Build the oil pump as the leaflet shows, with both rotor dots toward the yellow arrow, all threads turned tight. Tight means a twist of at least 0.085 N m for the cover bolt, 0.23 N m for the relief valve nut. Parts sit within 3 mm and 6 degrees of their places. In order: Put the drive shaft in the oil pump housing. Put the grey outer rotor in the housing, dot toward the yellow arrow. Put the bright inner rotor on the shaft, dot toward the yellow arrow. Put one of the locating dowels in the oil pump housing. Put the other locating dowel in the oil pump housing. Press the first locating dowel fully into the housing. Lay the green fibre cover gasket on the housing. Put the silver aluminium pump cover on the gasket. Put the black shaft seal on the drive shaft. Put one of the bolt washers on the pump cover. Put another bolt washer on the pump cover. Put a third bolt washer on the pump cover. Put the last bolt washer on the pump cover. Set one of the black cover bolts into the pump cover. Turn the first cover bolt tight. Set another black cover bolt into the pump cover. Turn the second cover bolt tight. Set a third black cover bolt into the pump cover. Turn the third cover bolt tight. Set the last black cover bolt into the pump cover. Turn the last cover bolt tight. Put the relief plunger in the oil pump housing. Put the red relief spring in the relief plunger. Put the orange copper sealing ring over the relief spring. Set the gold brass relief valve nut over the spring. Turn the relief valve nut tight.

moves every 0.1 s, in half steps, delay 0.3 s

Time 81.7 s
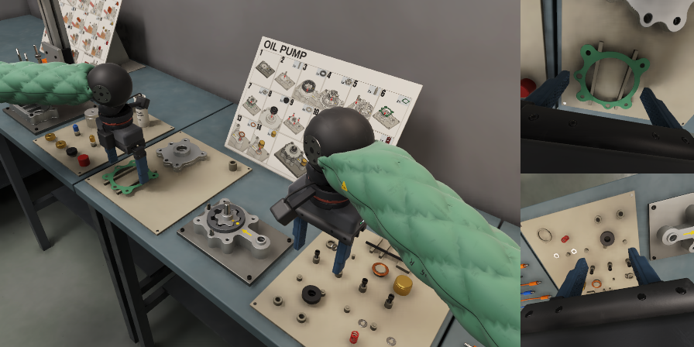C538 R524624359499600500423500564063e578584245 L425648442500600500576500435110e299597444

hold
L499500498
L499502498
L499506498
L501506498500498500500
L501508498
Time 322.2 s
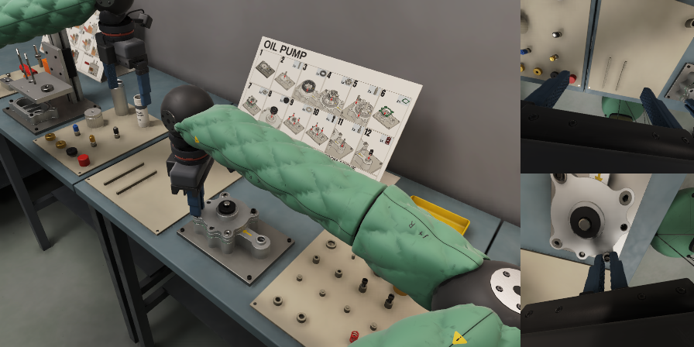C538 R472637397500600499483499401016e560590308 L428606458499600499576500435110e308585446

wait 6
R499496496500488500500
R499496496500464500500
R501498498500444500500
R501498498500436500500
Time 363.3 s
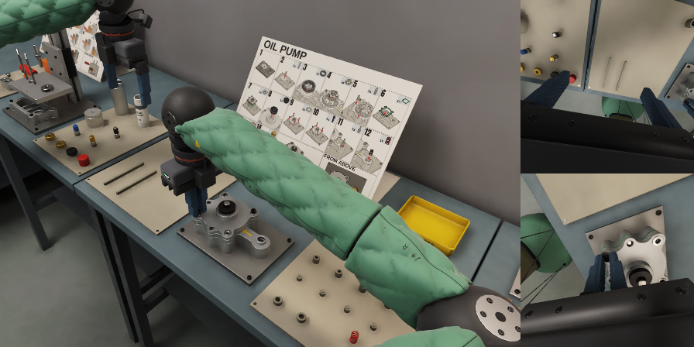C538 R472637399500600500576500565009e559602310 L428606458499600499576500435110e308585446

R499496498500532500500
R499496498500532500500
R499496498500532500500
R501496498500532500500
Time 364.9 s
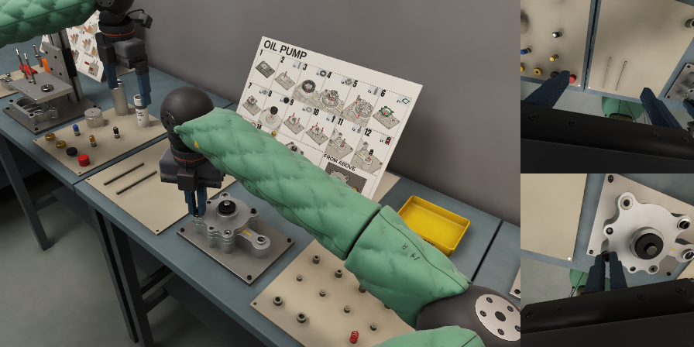C538 R473637398501600500599499484009e559601310 L428606458499600499576500435110e308585446

R501496498500544500500
R501496498502564501500
R501496498502572501500
R501496498500574500500
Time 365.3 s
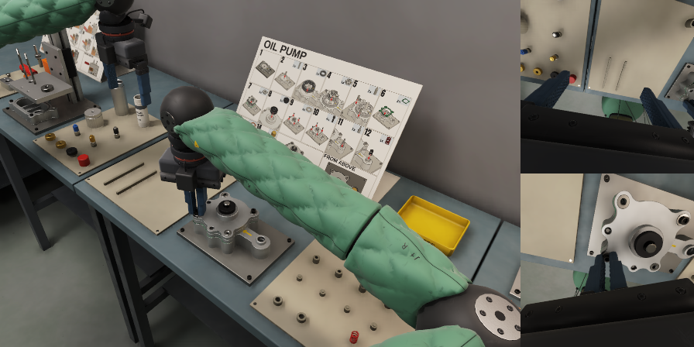C538 R473637398501600500596499471009e559601310 L428606458499600499576500435110e308585446

R499496498500574500500
R499496498500572500500
R499496498502574501500
R501496498500572500500
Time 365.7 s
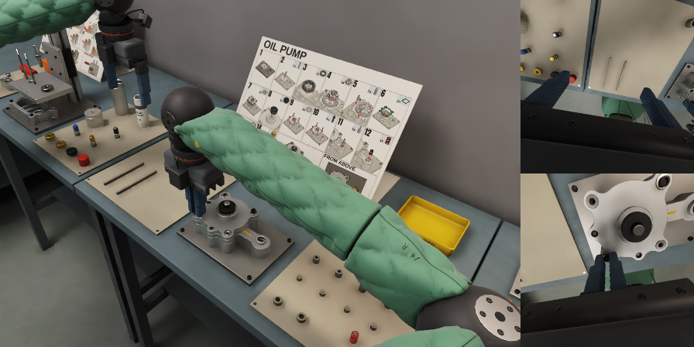C538 R473637397501600499569499427009e559602310 L428606458499600499576500435110e308585446

R501496498500574500500
R501496498501572498500
R499498498501574498500
R499498498500558500500
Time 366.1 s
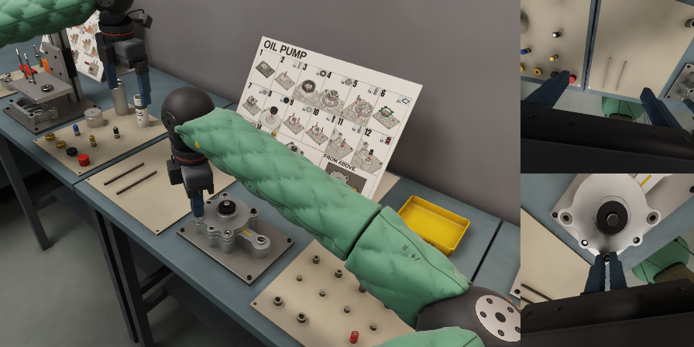C538 R472637397500600499523499403008e559602310 L428606458499600499576500435110e308585446

R499498498500530500500
hold
hold
R501498498500500500508
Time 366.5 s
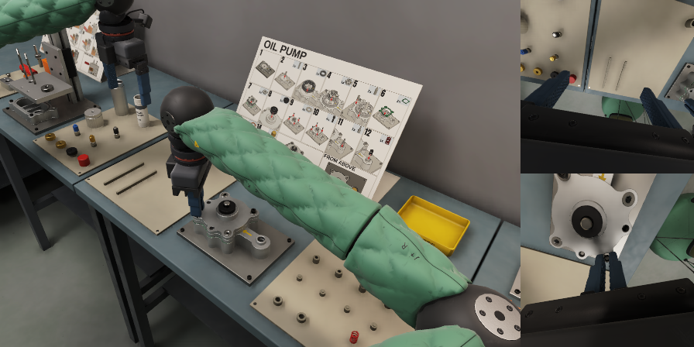C538 R472637397501600499484499401008e559601310 L428606458499600499576500435110e308585446

hold
hold
hold
hold
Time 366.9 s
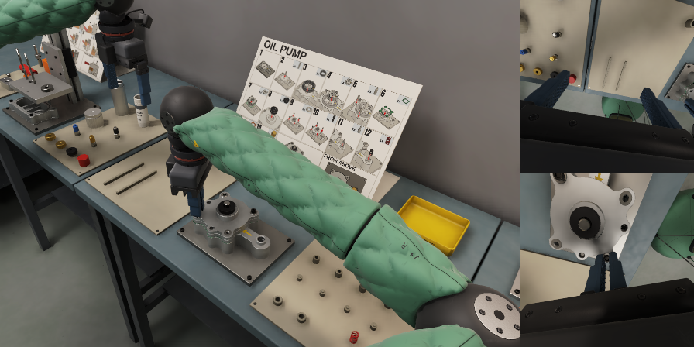C538 R472637397501600499483499401016e559601310 L428606458499600499576500435110e308585446

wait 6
R499496496500486500500
R499496496500462500500
R501496498500442500500
R501498498500436500500
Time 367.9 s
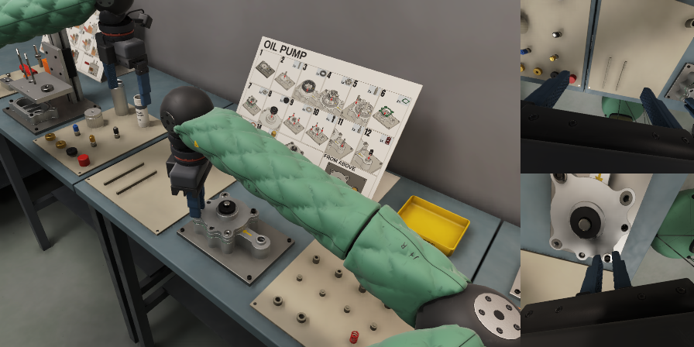C538 R472637397501600499487499401016e559601310 L428606458499600499576500435110e308585446

R501498498500436500500
R499498496500434500500
R501496496500434500500
R501496498500436500500
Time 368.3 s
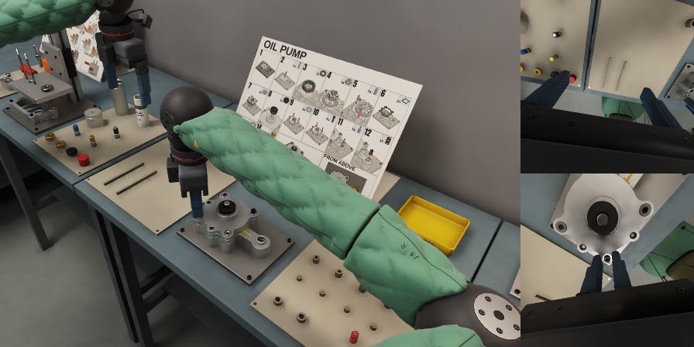C538 R472637397502600499529499404016e559601310 L428606458499600499576500435110e308585446

R501496498499436502500
R499498498499436502500
R501498498502436501500
R501498498502434501500
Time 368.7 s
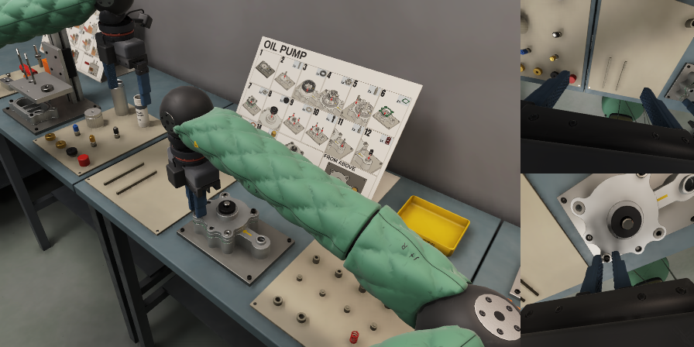C538 R473637397501600500569499428016e559602310 L428606458499600499576500435110e308585446

R499496498500434500500
R499498498500434500500
R499498498500434500500
R501498498500436500500
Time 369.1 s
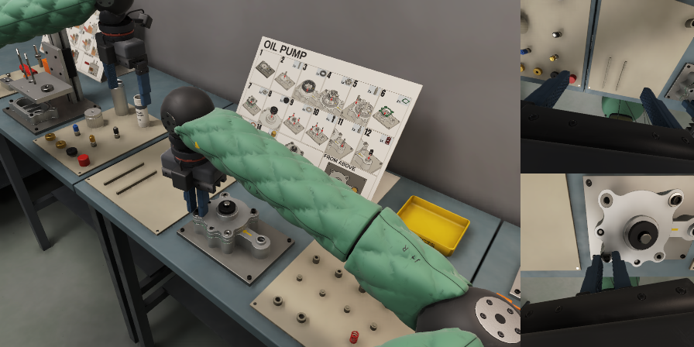C538 R473637398501600500594499466016e559602310 L428606458499600499576500435110e308585446

R499496498500436500500
R499496498500436500500
R501496496500436500500
R501498496500436500500
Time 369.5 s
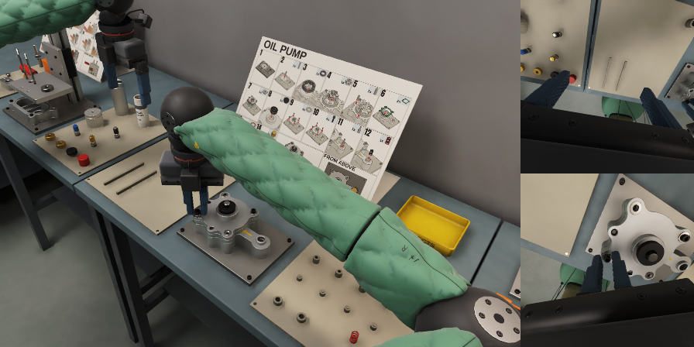C538 R472637399501600501599499513016e559602310 L428606458499600499576500435110e308585446

R501498498500436500500
R501498498499434502500
R501496498499436502500
R501496496500436500500
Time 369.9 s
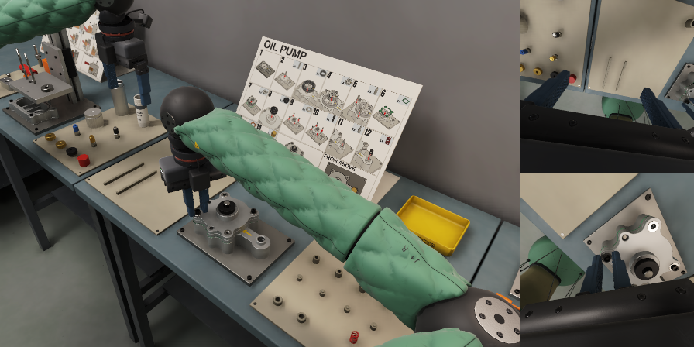C538 R472637399501600501583499556016e559603310 L428606458499600499576500435110e308585446

R501496498500434500500
R501498498500436500500
R501498498500436500500
R499496496500448500500
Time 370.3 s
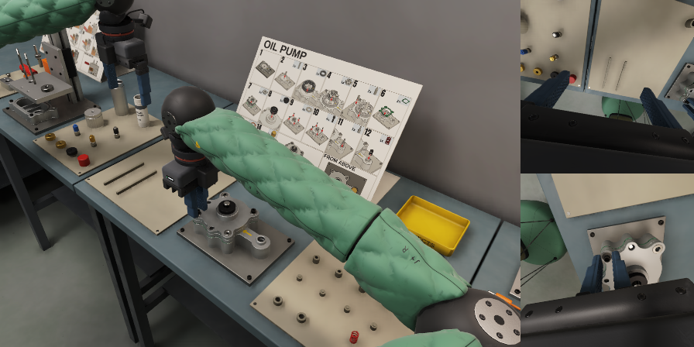C538 R472637399500600500549500587016e559603310 L428606458499600499576500435110e308585446

hold
R499496498502494501500
R501498498
R501498498500500500500
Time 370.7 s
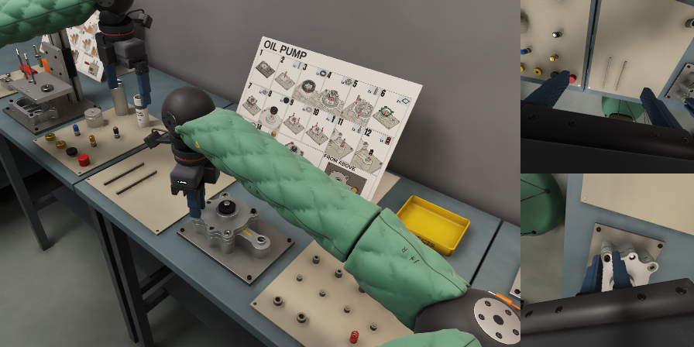C538 R471637399500600500517500599016e559603310 L428606458499600499576500435110e308585446

hold
hold
hold
R501498496500500500497
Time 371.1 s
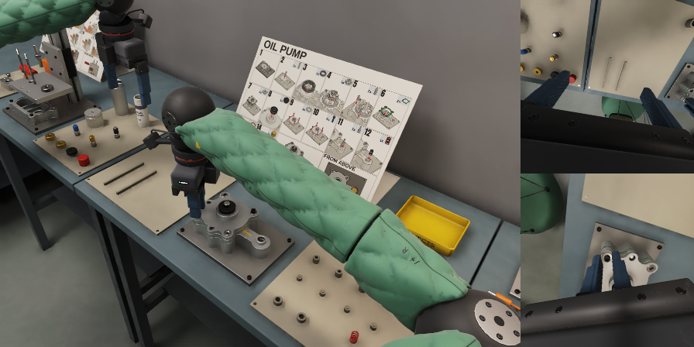C538 R471637399500600500517500599016e559603310 L428606458499600499576500435110e308585446

R501498496500500500497
hold
R499496498500500500497
hold
R499496498500500500497
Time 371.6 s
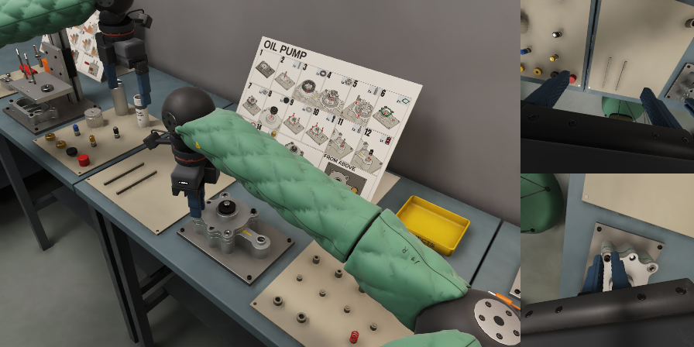C538 R471637399500600500517500599013e559603310 L428606458499600499576500435110e308585446

hold
hold
hold
hold
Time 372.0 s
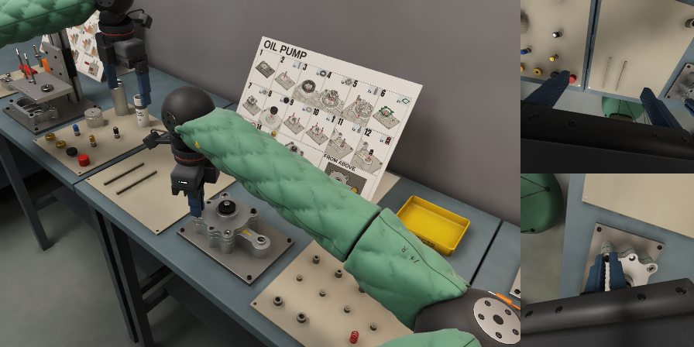C538 R471637399500600500517500599008e559603310 L428606458499600499576500435110e308585446

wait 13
R501498498502518501500
R501498498502550501500
R501498498500574500500
R501498498500584500500
R501498498500582500500
R501498496500584500500
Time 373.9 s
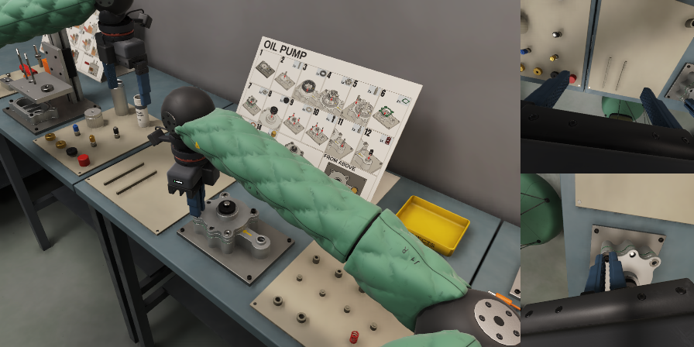C538 R472637399500600500546500589008e559603310 L428606458499600499576500435110e308585446

R501496496500582500500
R501496496502582499500
R501496496501584498500
R501496498500584500500
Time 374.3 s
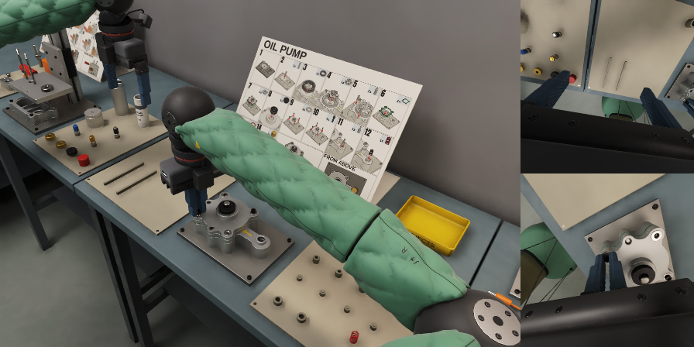C538 R472637399500600500588500548008e559603310 L428607458499600499576500435110e308585446

R499496498500584500500
R501496498500582500500
R501496498501584498500
R501496498501584498500
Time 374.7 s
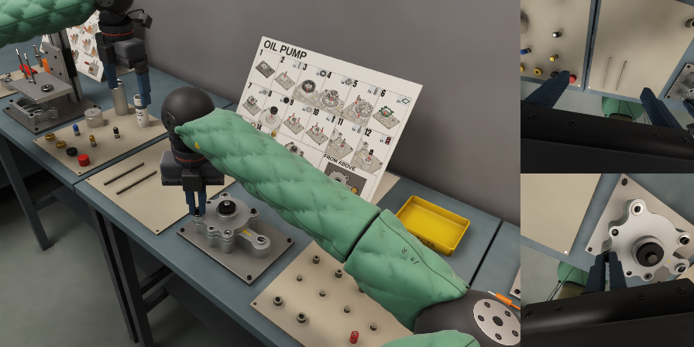C538 R473637398500600501600500491008e559603310 L428606458499600499576500435110e308585446

R501496498500584500500
R501496496502582501500
R501496496501582498500
R501496496501584498500
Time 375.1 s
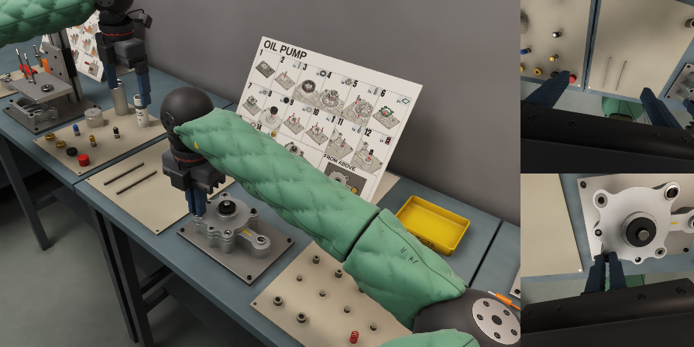C538 R473637398501600500577499436008e559604310 L428606458499600499576500435110e308585446

R499496498500584500500
R499496498500582500500
R499496498500584500500
R499496498500566500500
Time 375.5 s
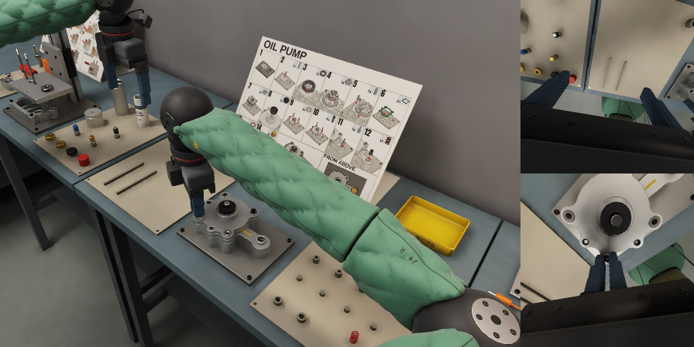C538 R472637397501600500528499404008e559604310 L428607458499600499576500435110e308585446

R499496498500534500500
hold
hold
hold
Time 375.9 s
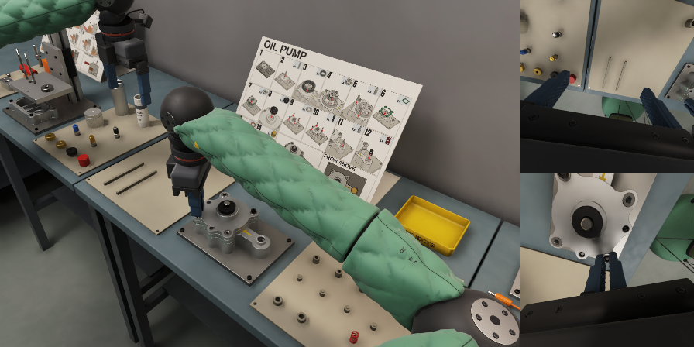C538 R472637397501600499483499401008e559604310 L428606458499600499576500435110e308585446

R501498498500500500508
hold
hold
hold
hold
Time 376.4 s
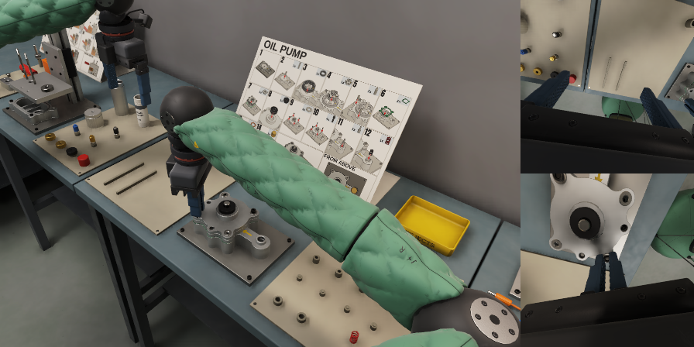C538 R472637397502600499483499402016e558604310 L428606458499600499576500435110e308585446

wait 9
R499496496500486500500
R499496496500462500500
R501496498500442500500
R501498498500436500500
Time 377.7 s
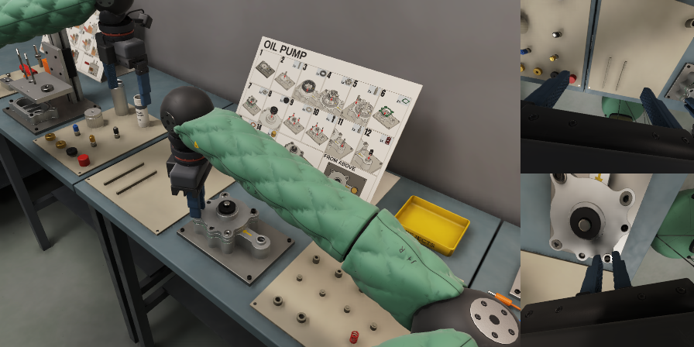C538 R472637397501600499486499401016e558604310 L428606458499600499576500435110e308585446

R501498498500434500500
R499498496500436500500
R499496498502436501500
R501496498502436501500
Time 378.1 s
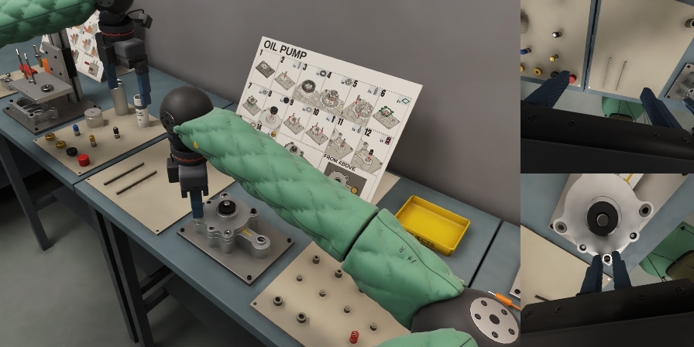C538 R472637397502600499529499404016e558604310 L428606458499600499576500435110e308585446

R501496498500434500500
R501498498500434500500
R501498498500436500500
R501498498500436500500
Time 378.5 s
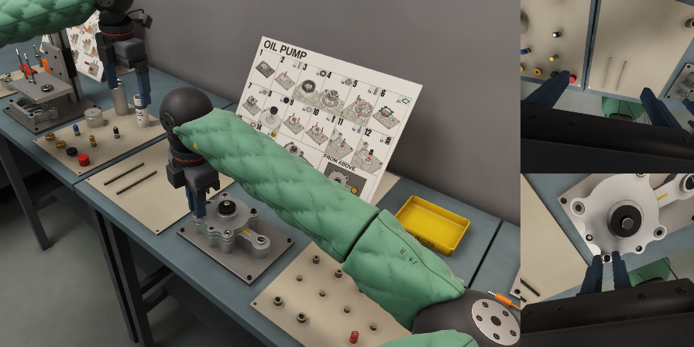C538 R473637397502600500569499427016e559604310 L428606458499600499576500435110e308585446

R501496498500436500500
R499496498500436500500
R501496496500436500500
R499498496500434500500
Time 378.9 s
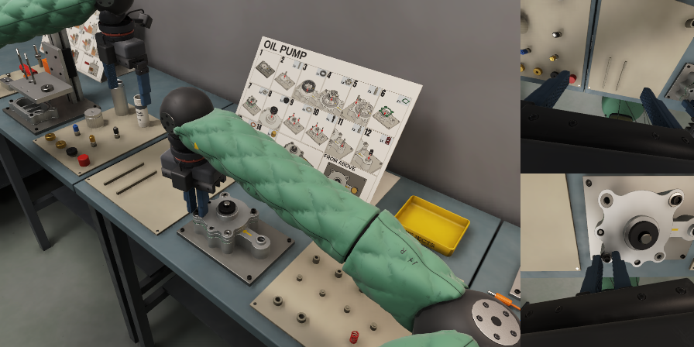C538 R473637398501600501594499466016e559604310 L428606458499600499576500435110e308585446

R501498498500436500500
R499498498500434500500
R501496498500434500500
R499496498499434502500
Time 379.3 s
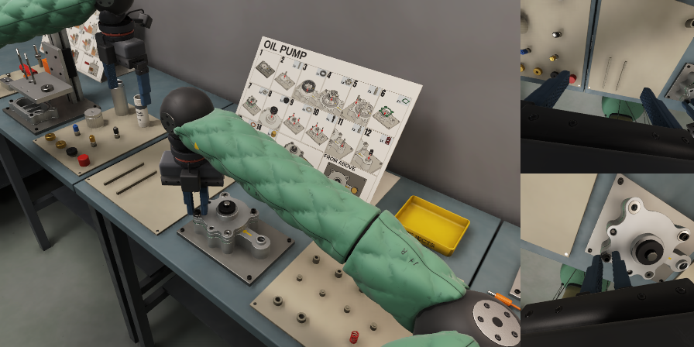C538 R473637398501600501599499511016e559604310 L428606458499600499576500435110e308585446

R501496498499436502500
R501498498500436500500
R501498498500436500500
R499498498500434500500
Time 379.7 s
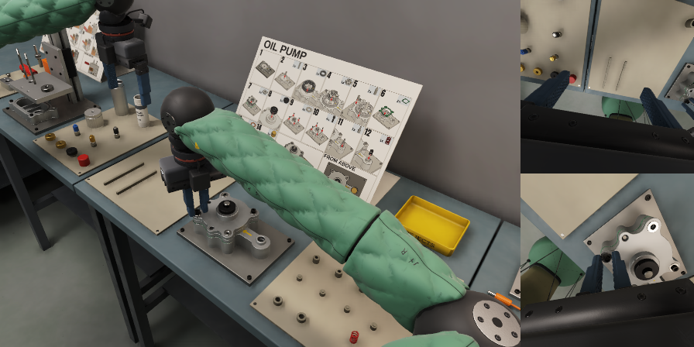C538 R472637399500600501584500555016e559604310 L428606458499600499576500435110e308585446

R499496496500434500500
R499496496500436500500
R499496496500436500500
R501498498500450500500
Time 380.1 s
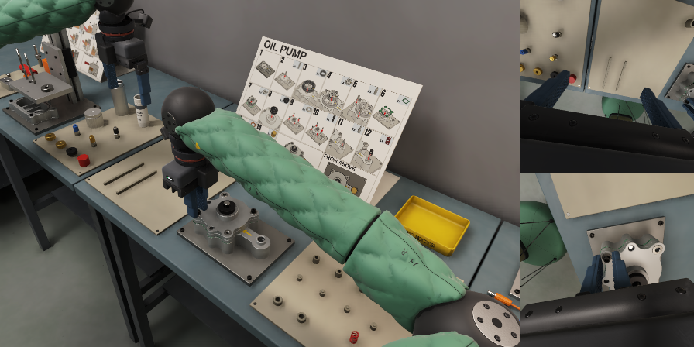C538 R472637399500600501550500587016e559604310 L428606458499600499576500435110e308585446

R501498498500474500500
hold
hold
hold
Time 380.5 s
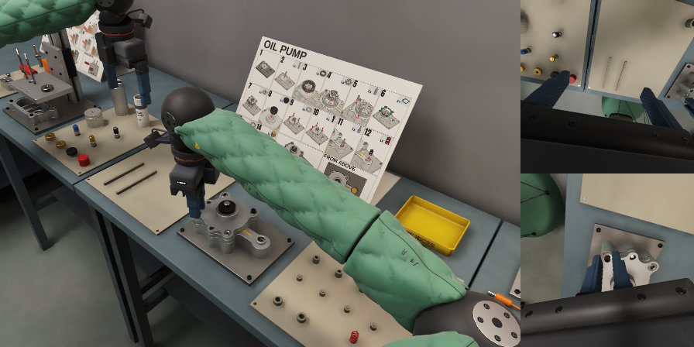C538 R471637399499600500517500598016e559604310 L428606458499600499576500435110e308585446

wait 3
R501496498500500500497
R501496498500500500497
R501498498500500500497
hold
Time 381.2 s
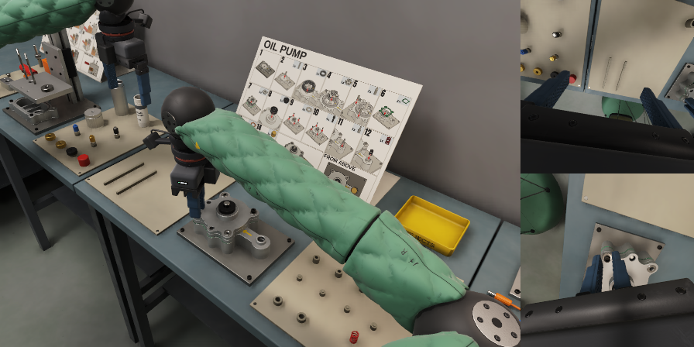C538 R471637399499600500517500599013e559604310 L428606458499600499576500435110e308585446

R501498498502500501497
hold
hold
R501496498500500500500
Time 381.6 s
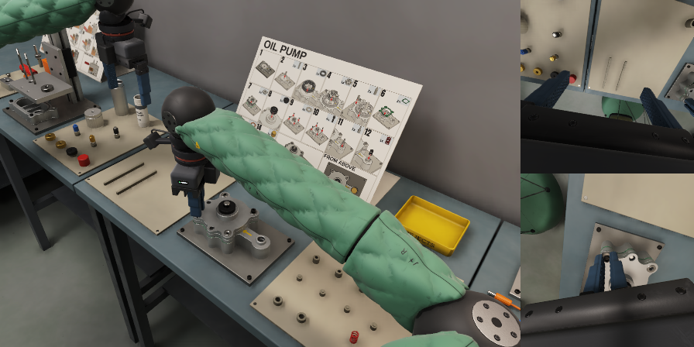C538 R471637399499600500517500599008e559604310 L428606458499600499576500435110e308585446

hold
hold
hold
hold
R499496498
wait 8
R501496496
hold
hold
R499496498500518500500
R499496498500550500500
R499496498500574500500
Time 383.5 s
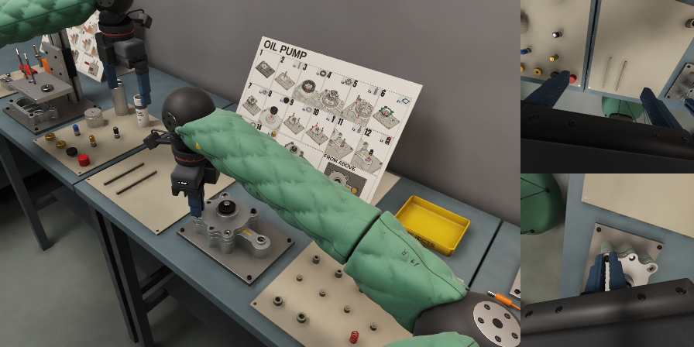C538 R471637399499600501517500599008e559604310 L428606458499600499576500435110e308585446

R501496496500582500500
R501496496500582500500
R501496496500582500500
R501496498500586500500
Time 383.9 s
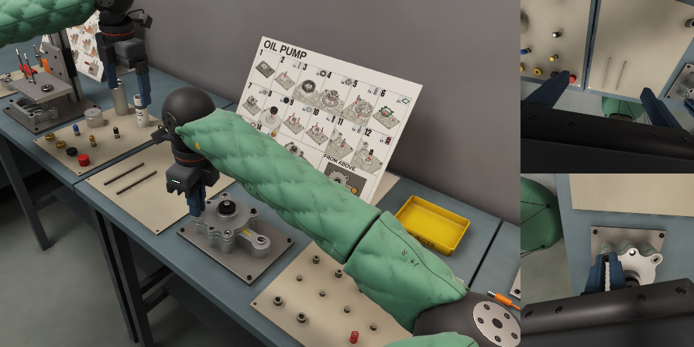C538 R472637399500600501552500585008e559604310 L428606458499600499576500435110e308585446

R501496498501584498500
R501496498501582498500
R501498498500584500500
R501498498502584501500
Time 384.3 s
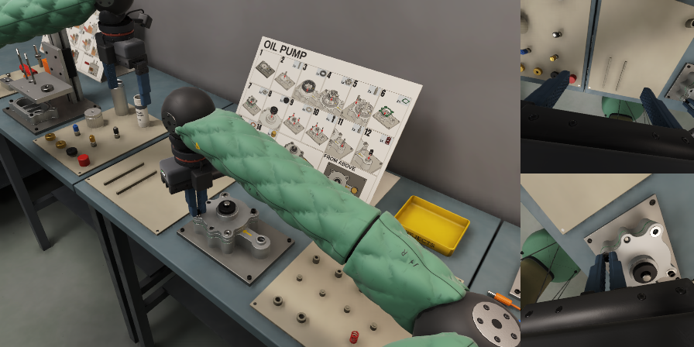C538 R472637399500600501591500541008e559604310 L428606458499600499576500435110e308585446

R501498498502582499500
R501498498501584498500
R501498498500584500500
R501496498500582500500
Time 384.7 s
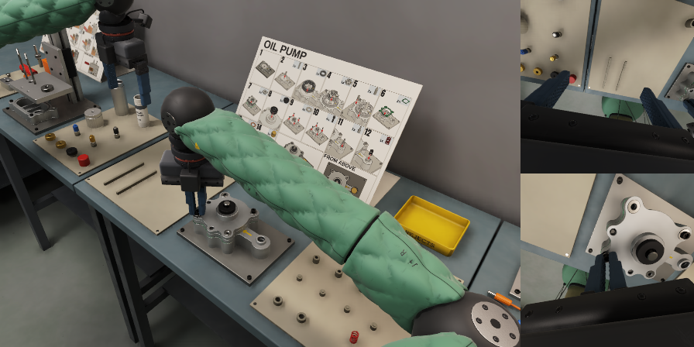C538 R473637398501600501599499483008e559605310 L428606458499600499576500435110e308585446

R501496498500582500500
R501496498500584500500
R499496498501586498500
R499496496501584498500
